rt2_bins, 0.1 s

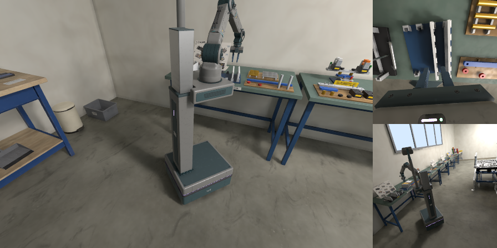R 543 331 177, 0 0 -100, 76 -65 -1, 30. Base. Camera -560 -919 569, 36 74 -57, 90 -44 0

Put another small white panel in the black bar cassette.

0 129 128 119 128 128 128 186 128 128 128
